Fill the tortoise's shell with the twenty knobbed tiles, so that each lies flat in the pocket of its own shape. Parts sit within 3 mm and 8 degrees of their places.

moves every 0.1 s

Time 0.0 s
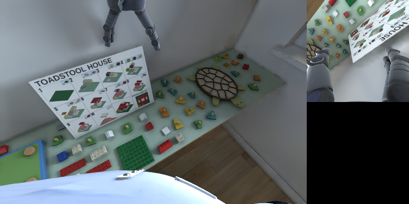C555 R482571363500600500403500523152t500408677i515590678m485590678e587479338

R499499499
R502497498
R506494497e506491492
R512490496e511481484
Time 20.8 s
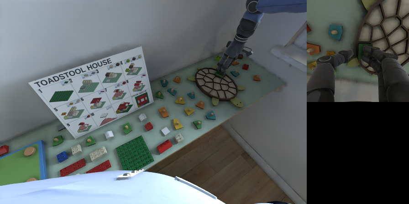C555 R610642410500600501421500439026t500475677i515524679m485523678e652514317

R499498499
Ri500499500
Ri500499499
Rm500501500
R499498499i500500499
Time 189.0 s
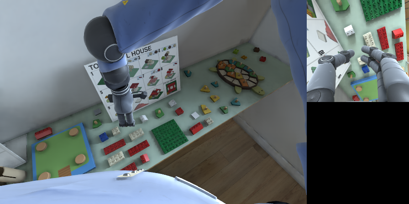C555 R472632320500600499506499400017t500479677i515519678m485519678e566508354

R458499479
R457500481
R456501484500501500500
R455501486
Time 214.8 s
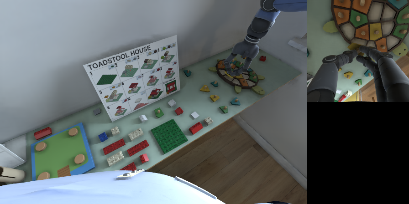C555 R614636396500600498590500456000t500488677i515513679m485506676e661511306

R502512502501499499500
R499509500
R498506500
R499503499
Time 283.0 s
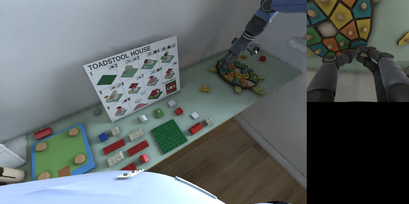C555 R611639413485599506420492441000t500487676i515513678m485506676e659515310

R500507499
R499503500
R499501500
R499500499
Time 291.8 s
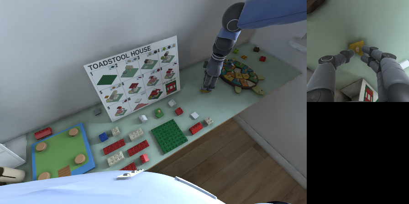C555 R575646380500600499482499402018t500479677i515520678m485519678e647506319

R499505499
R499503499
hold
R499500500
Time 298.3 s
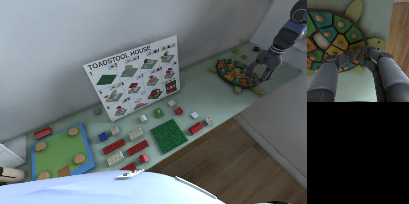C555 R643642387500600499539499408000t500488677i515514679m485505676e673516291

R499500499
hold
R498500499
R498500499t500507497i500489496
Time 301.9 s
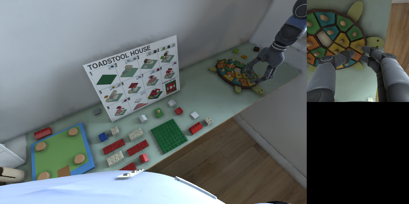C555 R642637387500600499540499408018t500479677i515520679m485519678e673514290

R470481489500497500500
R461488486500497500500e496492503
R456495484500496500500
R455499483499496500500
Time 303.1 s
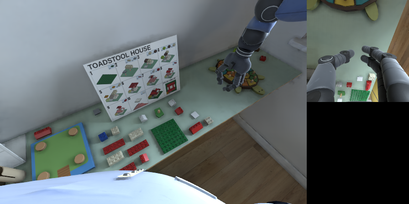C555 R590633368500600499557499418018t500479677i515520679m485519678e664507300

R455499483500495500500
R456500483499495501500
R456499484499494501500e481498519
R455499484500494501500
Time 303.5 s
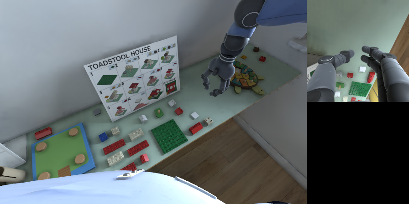C555 R571633361500600499563499422018t500479677i515520679m485519678e655505310

R455499483500495500500
R456499483500495500500
R456500483499495501500e475498523
R456500484499495501500
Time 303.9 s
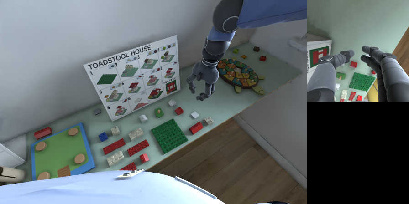C555 R553633354501600499569499427018t500479677i515520679m485519678e644503320

R456499484500495501500
R455499483500495500500
R455498483500495500500e466498523
R455499483500496501500
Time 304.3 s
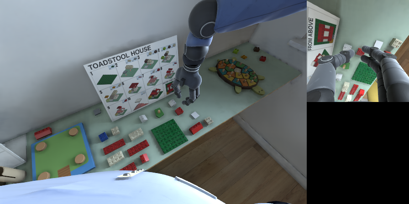C555 R534633347501600499574499433018t500479677i515520679m485519678e629502331

R456500483500496501500
R457500483499496500500e463499520
R458500484499496500500
R463504486500497501500
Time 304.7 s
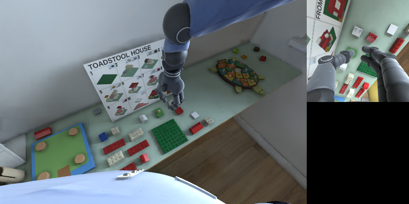C555 R516633341501600499578499437018t500479677i515520679m485519678e612500340

R471509488500498501500
R482511492500498501500
R490511497
R496510498
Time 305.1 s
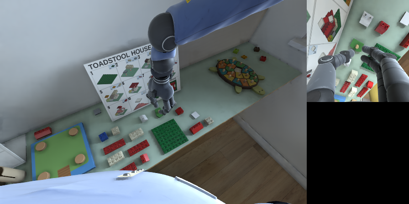C555 R508638337500600499580499439018t500479677i515520679m485519678e604504345

R498508498
R498505499
R498503500
hold
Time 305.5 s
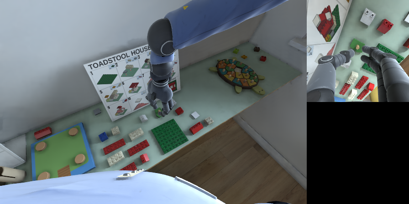C555 R507641337500600499580500439018t500479677i515520679m485519678e603507346

hold
hold
hold
R499502499e498500501
R498506499
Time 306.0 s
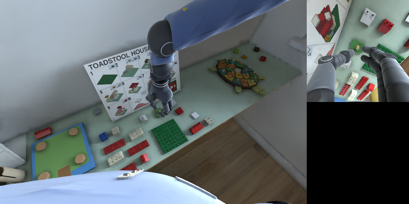C555 R507642337500600499580500439018t500479677i515520679m485519678e603507347

R498509499
R498510499
R499508500
R499507500
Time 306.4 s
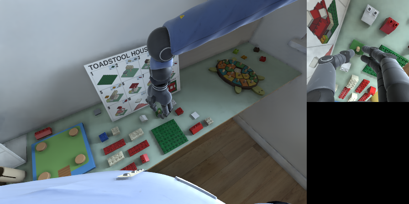C555 R507647337500600499580500439018t500479677i515520679m485519678e602511348

R499505499
R499504499
hold
hold
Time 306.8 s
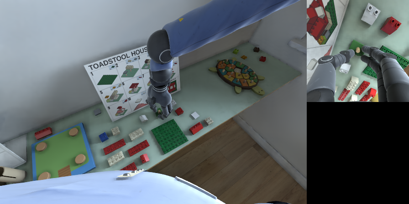C555 R507648337500600499580500439018t500479677i515520678m485519678e601512349

Rt500504500i500495500m500496500
Rt500505500i500494500m500495500
Rt500505500
Rt500505500i500494500m500495500
Rt500505500i500494500m500495500
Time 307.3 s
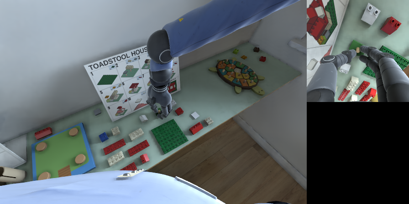C555 R507648337500600499580500439007t500484677i515514678m485514678e601512349

Rt500502500i500494500m500495500
Rt500499500i500499499m500495500
Rt500502499i500497499m500499500
Rt500506498i500495498m500499499
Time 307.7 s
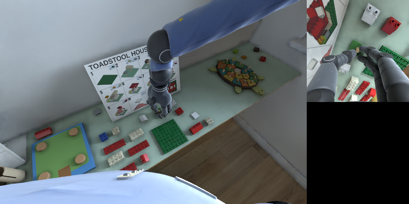C555 R507648337500600499580500439004t500485677i515513679m485509678e601512349

Rt500509497i500493498m500497498
Rt500509497i500492497m500496498
Ri500491497
hold
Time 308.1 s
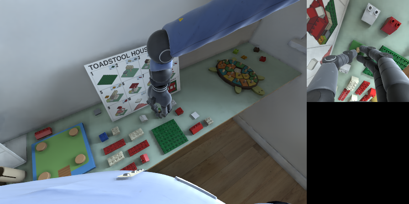C555 R507648337500600499580500439000t500487677i515513679m485506676e601512349

R499495499
R499490499
R499483499
R500477500
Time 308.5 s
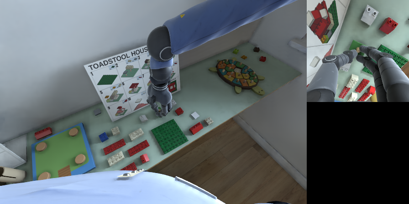C555 R507644337500600499580500439000t500487677i515513679m485506676e602509347

R506472503500502499500
R514471507500505499500e522478483
R525478512500506500500
R535489516500507500500
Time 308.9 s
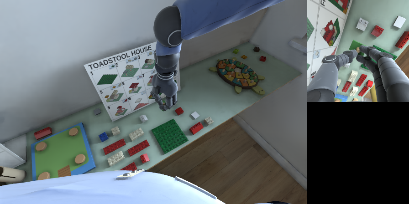C555 R513633340500600499576500435000t500487677i515513679m485506676e611501341

R540496518500507500500
R540498519499508500500e539502480
R539499519500508499500
R538498518500508499500
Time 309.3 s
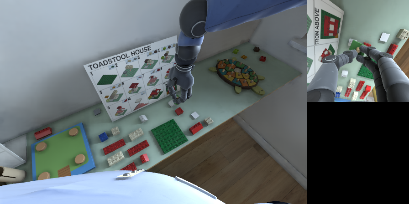C555 R530633349499600499568500427000t500488677i515513679m485506676e627502332

R538499517500508499500
R539498519501509499500
R539499520501509499500e529504479
R538499520500509499500
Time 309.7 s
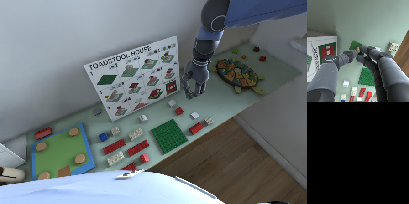C555 R548632357500600499558499419000t500488677i515513679m485506676e641503323

R536499522500509499500
R536499524501510499500
R535499525501510500500e518504485
R535498525500510500500
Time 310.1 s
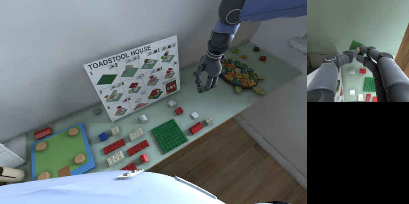C555 R564633367499600499546499411000t500488676i515513679m485506676e649505316

R535497525500510499500
R535498524501509499500
R535498524501509499500
R535499524501510499500
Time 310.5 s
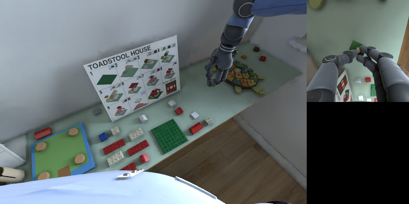C555 R579632378499600499533499406000t500488676i515513679m485506676e655507311

R535499525501510499500e507504494
R535499525501509499500
R535498525501509499500i500490496
R536500524500509499500
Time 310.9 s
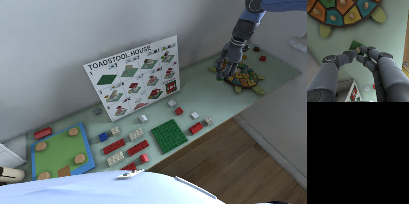C555 R595632389499600499519499402000t500488676i515513679m485506676e658509309

R536499525500509499500
R535498525501509499500e501505501
R535498525501509499500
R535498525501508499500
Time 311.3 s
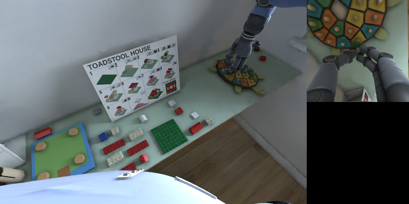C555 R611632400499600499506499400000t500488676i515513679m485506676e658511309

R535498525501507499500
R535499525501507499500
R534500525501507499500e494506510
R533502524501507499500
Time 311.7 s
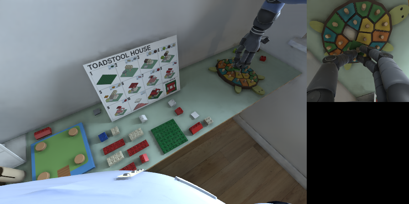C555 R626633411499600499495499400000t500488676i515513679m485506676e657513311

R526508518501505499500
R517515511500504499500
R508515506
R502512502
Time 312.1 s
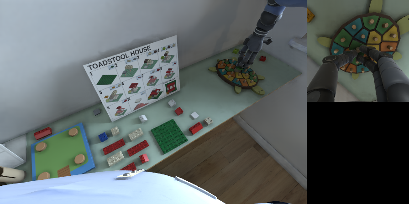C555 R635639416500600498489498401000t500488676i515513679m485506676e655518315

R500508499
R499505499501500500500
R498503499
R498502499
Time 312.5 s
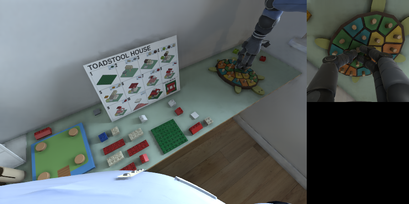C555 R635642417500600499489499401000t500488676i515513679m485506676e656520315

hold
R499499499
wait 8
R498498499
R497498499500501500500
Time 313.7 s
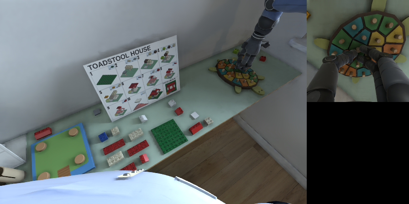C555 R635643416500600499489499401000t500488676i515513679m485506676e656520315

hold
R498498499
R498499499t500506498i500489496
hold
hold
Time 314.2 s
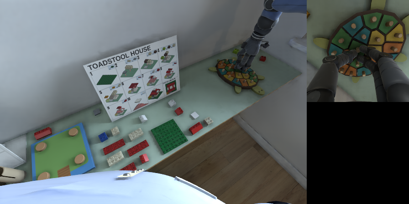C555 R635643416500600499488499401000t500487677i515513679m485506676e656520315

R499499499
R499500499
R499500499
R499500500
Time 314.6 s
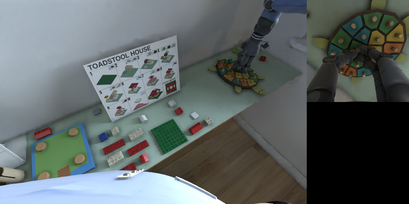C555 R635643416500600499488499401000t500487677i515513679m485506676e656520315

R498500500
R498500499
R499500499
R499500499
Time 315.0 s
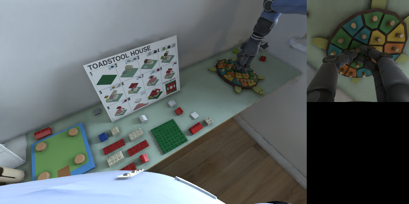C555 R635644416500600499488499401000t500487677i515513679m485506676e656521316

R499500499
R499500499
R499500499
hold
R499498499
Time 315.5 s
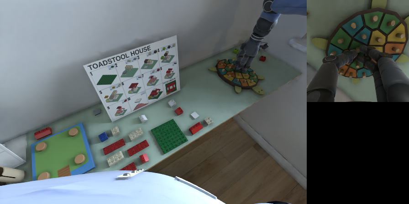C555 R635644417500600499488499401000t500487677i515513679m485506676e656521316

hold
hold
hold
hold
hold
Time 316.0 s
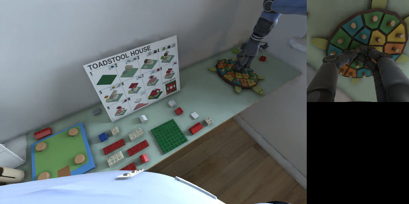C555 R635644416500600499488499401000t500487677i515513679m485506676e656521316

Rt500504499i500494498
Rt500501500i500499500
Rt500499500i500501500m500501500
Rt500497500i500502500m500503500
Rt500496499i500504499m500505500
Rt500494499i500506499m500508500
